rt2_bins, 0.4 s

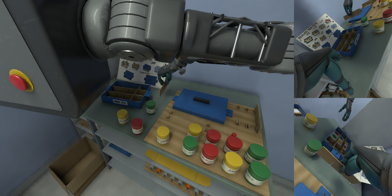R 443 -259 131, 24 -1 -97, 12 99 1, 0, tips 15 41 124, 24 53 125, 5 53 125, -10 43 56. L 303 246 113, 0 0 -100, -71 71 0, 96, tips 15 12 123, 21 -106 124, 4 -106 125, -13 -107 122. Base. Camera -242 -350 532, 77 23 -59, 26 -97 -5

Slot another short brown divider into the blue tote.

0 129 183 128 131 127 136 254 128 128 128 128 128 128 128 128 128 128 128 128 128 128 128 128 128 128 0 128 128 128 128 128 128 128 128 128 128 128 128 128 128 128
